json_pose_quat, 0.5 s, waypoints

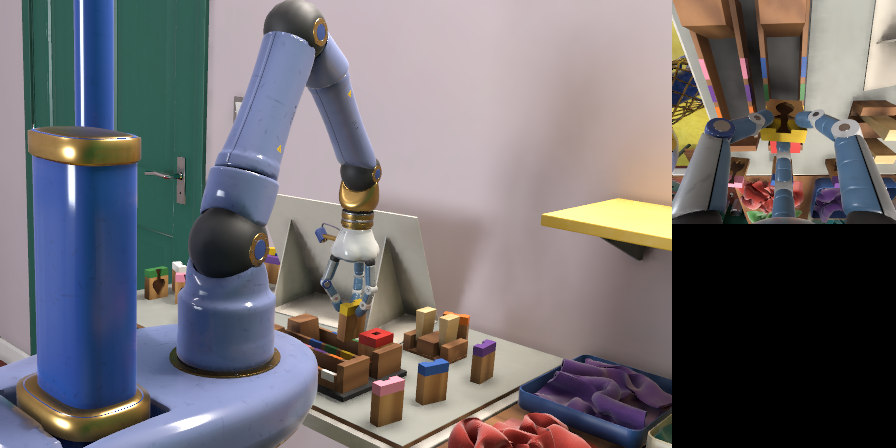R 435 89 134, 0 1 -100, 86 -51 -1, 29, tips 0 -23 147, 18 13 146, -19 10 151. Base. Camera -627 -831 574, 72 66 -20, 68 -73 6
{"arm": {"position": [0.435, 0.089, 0.134], "rotation": [0.005, -0.868, -0.496, -0.004], "gripper": 0.029, "thumb": [0.000, -0.023, 0.147], "index": [0.018, 0.013, 0.146], "middle": [-0.019, 0.010, 0.151]}, "base": [0.000, 0.000, 0.000]}

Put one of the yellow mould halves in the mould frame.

{"arm": {"position": [0.437, 0.093, 0.129], "rotation": [-0.014, -0.859, -0.511, 0.014], "gripper": 0.014, "index": [0.017, 0.013, 0.146], "middle": [-0.015, 0.008, 0.150]}}
